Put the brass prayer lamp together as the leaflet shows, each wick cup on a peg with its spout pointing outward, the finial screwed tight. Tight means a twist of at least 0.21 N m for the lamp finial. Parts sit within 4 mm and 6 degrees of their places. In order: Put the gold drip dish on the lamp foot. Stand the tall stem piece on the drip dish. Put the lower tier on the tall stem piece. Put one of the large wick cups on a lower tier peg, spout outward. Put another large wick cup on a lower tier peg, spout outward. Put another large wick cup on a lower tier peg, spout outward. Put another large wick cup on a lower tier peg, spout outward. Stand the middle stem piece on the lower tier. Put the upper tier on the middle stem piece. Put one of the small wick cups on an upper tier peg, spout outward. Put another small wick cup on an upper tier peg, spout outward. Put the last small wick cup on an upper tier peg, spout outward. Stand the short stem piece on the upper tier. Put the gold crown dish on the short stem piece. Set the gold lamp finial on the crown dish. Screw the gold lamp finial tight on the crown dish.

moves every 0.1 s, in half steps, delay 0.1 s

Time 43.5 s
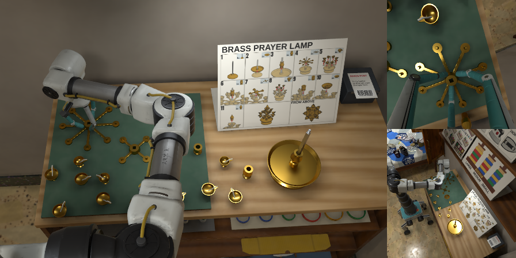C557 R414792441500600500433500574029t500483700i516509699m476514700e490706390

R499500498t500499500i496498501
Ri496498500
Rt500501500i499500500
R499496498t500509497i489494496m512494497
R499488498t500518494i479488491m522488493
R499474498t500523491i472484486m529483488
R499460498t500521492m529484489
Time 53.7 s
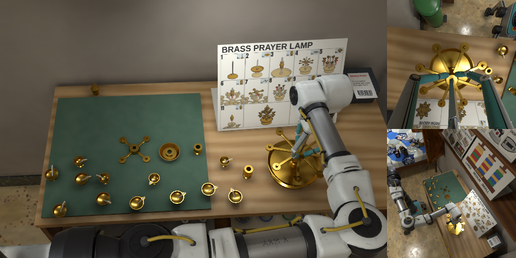C557 R585766404498600500406498534024t500486698i514508700m479514699e576684311

Ri501501500m499500500
Rt500498500i502501500m498501500
Rt500498500i502501500m498501500
Rt500497500i503502500m498501500
Rt500490501i510506500m493503500
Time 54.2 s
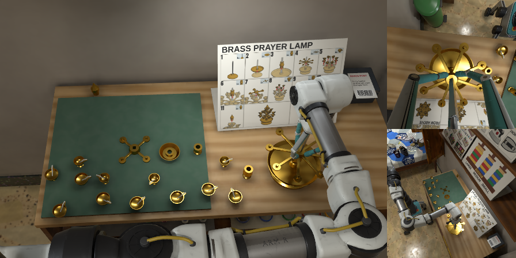C557 R584766404498600500406498534028t500484698i516509700m477515700e576684311

Rt500487501i511507500m492504500
Rm495502500
Rm499500500
R497488497t500498501m502498500
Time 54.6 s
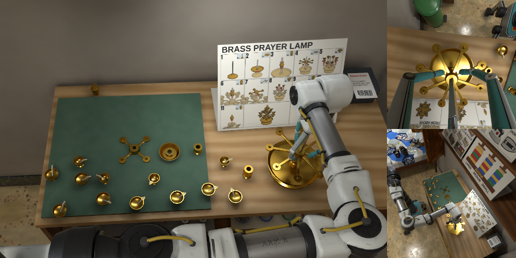C557 R584766404498600500406498534051t500471699i527515700m469518700e576684311

R497474497m503498500
R489456496t500499500
R474442490
R446442482500504500500
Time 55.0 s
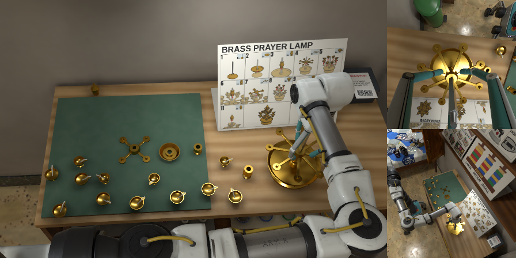C557 R584763404498600500406498534051t500469700i527516700m472516700e576684311

R415456471500512500500
R386476464499520498500t500498500i501501500m499500500
R368496458499526498500
R361512456499530498500
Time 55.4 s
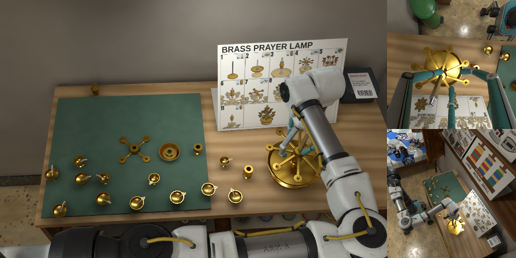C557 R574756401498600501408498538051t500468699i528516700m472516700e577682307

R360522454499532498500
R361530456499532498500
R361534456500532500500
R361538456500530500500
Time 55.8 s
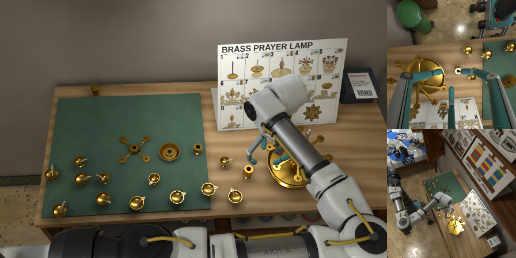C557 R552759394500600500415500553053t500467699i528517700m471516700e577682305

R364542456500528500500
R369550457498520501500
R379560462498512501500
R398564467
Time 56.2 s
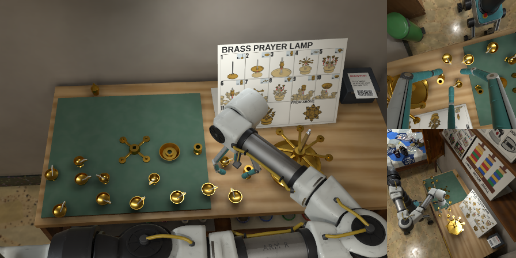C557 R531766387501600500424501565053t500467699i528517700m471516700e576683308

R426562475
R452552482
R474540490501500502500
R488528494
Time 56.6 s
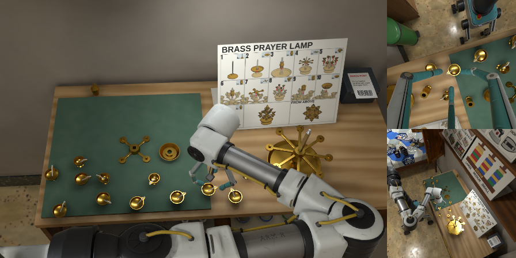C557 R518776383501600499426501567053t500467699i528517700m471516700e575687314

R493518498
R497512497
hold
hold
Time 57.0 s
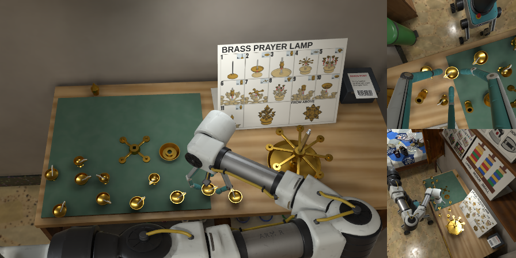C557 R516780382500600500426500567053t500467699i528517700m471516700e575688315

R499498498
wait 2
R496510498
R496522498500498500500
R496536498
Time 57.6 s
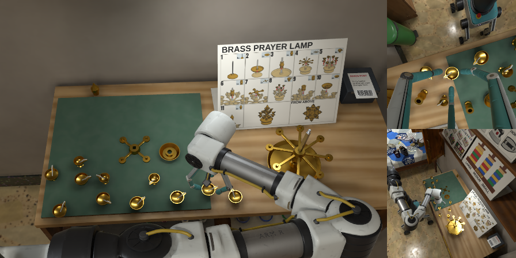C557 R516781382500600500426500567053t500467699i528517700m471516700e575688315

R499540498t500503500i497498500m503499500
R499536498t500505500i495497500m505497500
R497526497t500505500
R499514498t500505500i496497500m504498500
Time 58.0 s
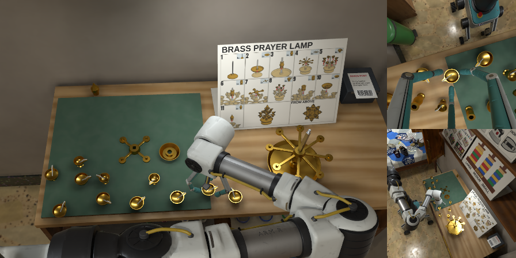C557 R516787382500600500425500567048t500469699i526515700m474515700e575689317

Rt500504499i494496498m505497498
Rt500510498i486492496m514492496
Rt500501500i500500499m501500500
Ri499500500
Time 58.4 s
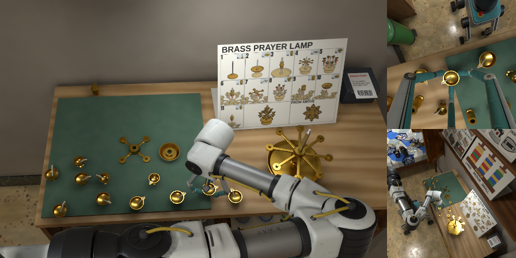C557 R516789382500600500425500567036t500475699i521512699m479512699e575690317

R497496497t500504499i494497499m505497499
R497492497t500506499i491495498m508495498
R497484497i492495498
R499472498t500504499i495497498m506497498
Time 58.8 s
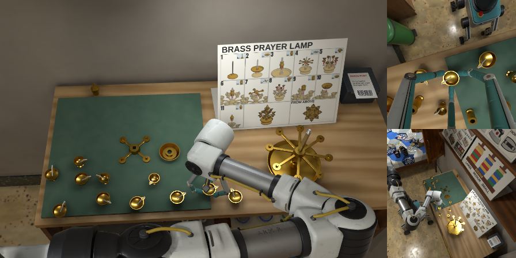C557 R516789382500600500425500567036t500475699i520512699m479512699e575690317

R499460498t500502499i497498499m504498499
R499458498m503499499
R499460498t500501500i498499500m502499500
R496472498t500502500i497498500m503498499
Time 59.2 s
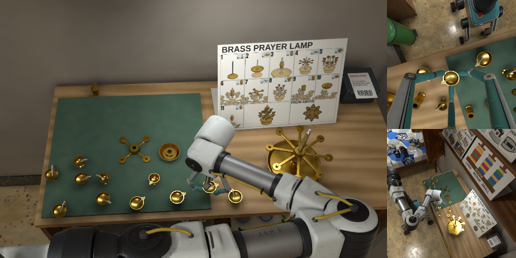C557 R516784382500600500425500567036t500475699i521512699m479512699e575689316

Rt500504500i495497499m505497499
R497492497i495498499
Rt500502499i497499499m503498499
hold
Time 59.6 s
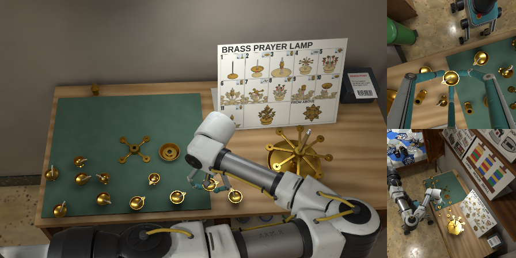C557 R516781382500600500425500567036t500475700i521512700m479512699e575688315

Rt500501499i498499499m502499499
Rt500501500
Rt500502500i497498499m504498499
R501490502t500505499i494496498m507496498
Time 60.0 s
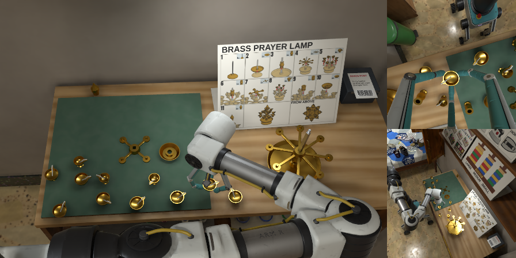C557 R516781382500600500425500567037t500474699i521512699m478512699e575688315

R505476506i493496498
R522458521i494497499
R542442543500498500500t500503499i495498499m505497499
R566434562500494500500
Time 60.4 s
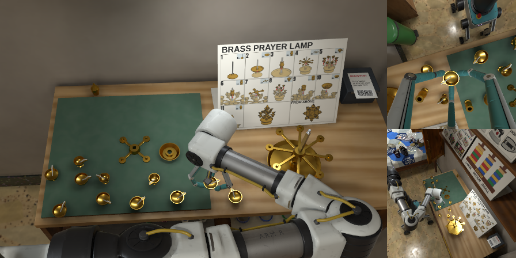C557 R517778384500600500425500567036t500475699i520512699m479512699e575687315

R583436580500490500500t500502500i496498499m504497499
R593440589500488500500
R597444594500486500500
R598446595500484500500i497498499m504498499
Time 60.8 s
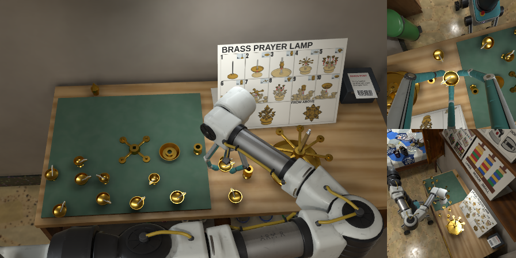C557 R529769395500600500423500563036t500474699i520512699m478512699e575686316

R601448593500482497500i498499499m503499499e491498543
R603448589500482497500t500501500i498499500
R607446584500484497500i499499500m502499500
R610446575502484499500
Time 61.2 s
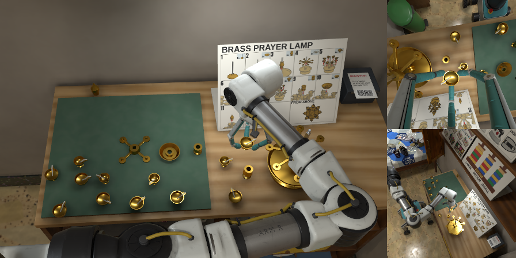C557 R545761410500600499417500556037t500474699i521512699m478512699e573687323

R615446566502484499500m501499500
R623446553502484499500i499500500
R630446536502484499500t500501500
R632448514502486499500
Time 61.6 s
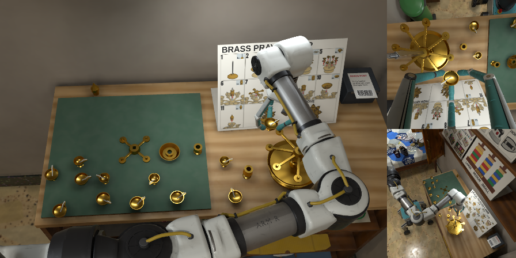C557 R564753422499600499413500549037t500474700i521512700m478512699e571686330

R636452490502488499500
R634462471m501500500e502488499
R629478462500496497500e502490496
R610500465
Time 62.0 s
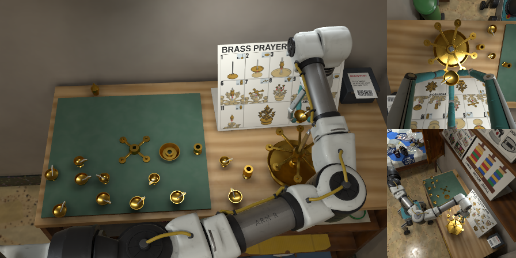C557 R585746423499600500409499542038t500474700i521512700m478513700e570685332

R583522472
R552534478
R526534487
R509526492
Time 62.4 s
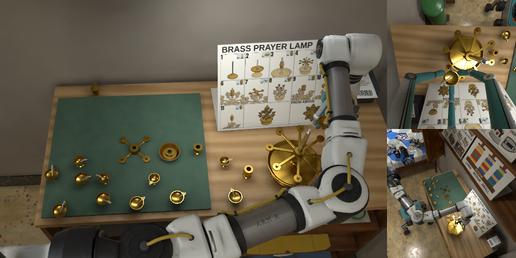C557 R601748419499600500409500542038t500474700i521512700m478513700e571685331

R502516496
R499510498
hold
hold
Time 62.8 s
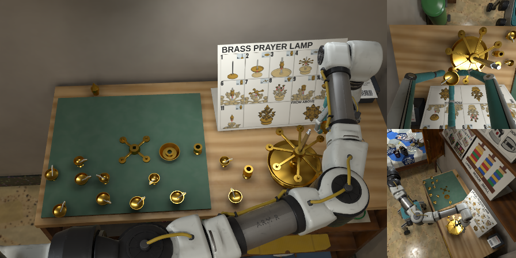C557 R602752418500600500409500542038t500474700i521512700m478513700e571686330

hold
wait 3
R496508495
R496520495
R496532495
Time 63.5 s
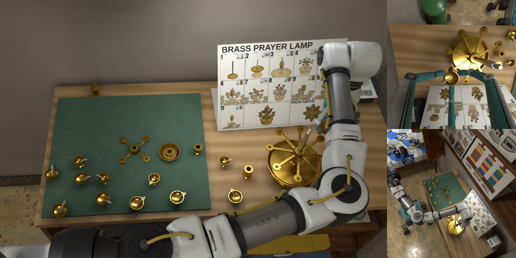C557 R602753418500600500409500542038t500474700i521512700m478513700e571686331

R496536495
R497534497
R496528495
R496520498
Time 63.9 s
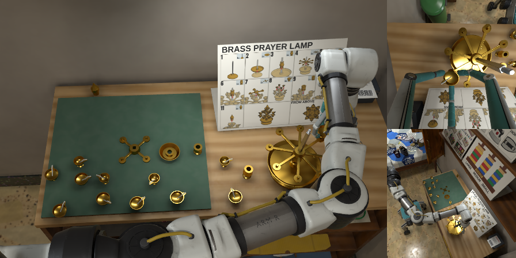C557 R602759418500600500409500542038t500474700i521512700m478513700e571687330

R496514498
R497508497
hold
hold
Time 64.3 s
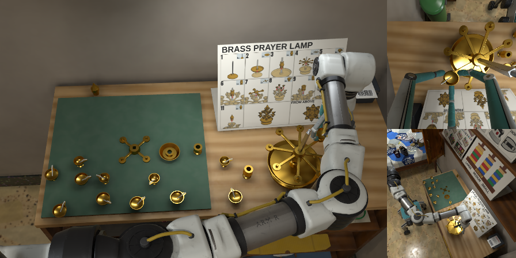C557 R602762418500600500409500542038t500474700i521512700m478513700e571688330

hold
hold
Rt500500499m500499500
R496494498t500501500i500500501m500500501
Rt500499500i501501500m499501500
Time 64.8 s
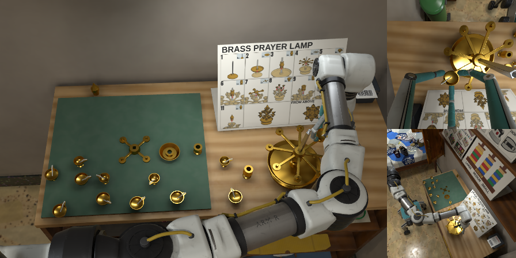C557 R602762418500600500409500542038t500474700i521512700m478513700e571688330

Rt500498501i502501500m499501500
Rt500497500i502501499m498501499
Rt500496500i504502500m496502500
R497496497t500495500i506503500m495503500
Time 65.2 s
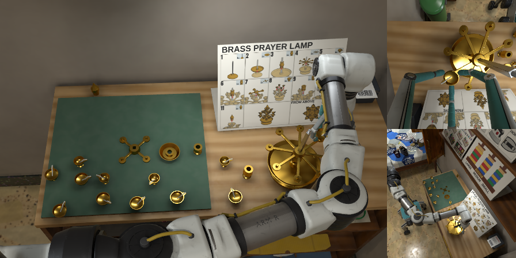C557 R602762418500600500409500542042t500472700i523513700m476514700e571688330

Rt500496500m496502500
Ri503502500
hold
R497488497
R497472497
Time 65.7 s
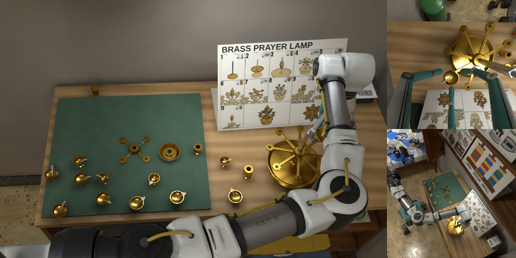C557 R602762418500600500409500542053t500467700i529516700m471517700e571688330

R493440498
R486406499
R468388498
R446390497500504500500
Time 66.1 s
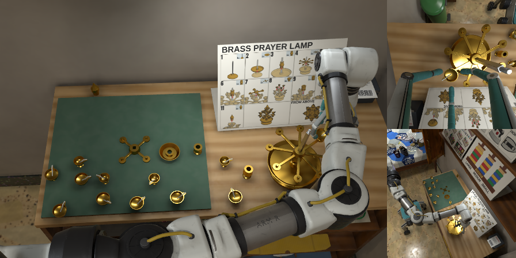C557 R602755418500600500409500542053t500467700i529517700m471517700e571686330

R419418499500510500500
R392456500500520500500
R371494499500530500500
R360524495500536500500e507500487
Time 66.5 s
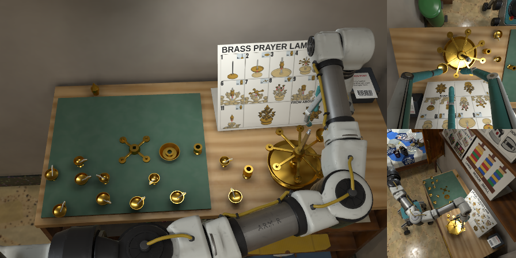C557 R591741419500600500411500546053t500467700i529517700m471517700e572684328

R358544487498540501500
R360556474500540503500
R368562455500540503500
R377564435500540503500
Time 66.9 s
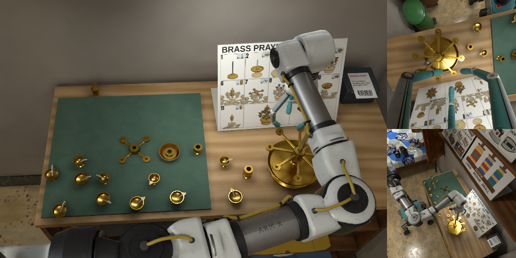C557 R570746418501600500422501563053t500467700i529517700m471517700e573684325

R391562413500540503500
R404560398501542502500
R417562385501540502500
R427562379500540503500
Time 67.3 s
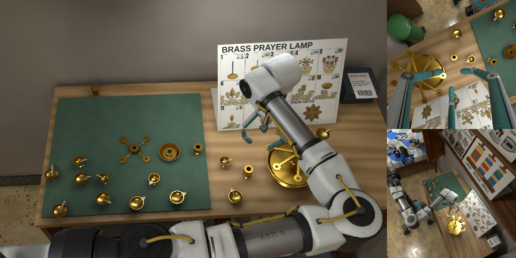C557 R552757406501600500438500578053t500467700i529517700m471517700e575685317

R437568378500534503500
R444576386500526503500
R452580403498516501500
R464578427
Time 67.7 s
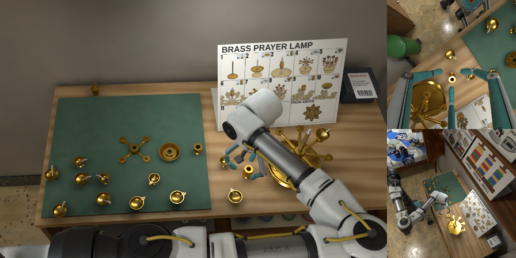C557 R541768388501600501454500589053t500467700i529517700m471517700e577682303

R476566455498504501500
R488550476
R493534488
R498522494
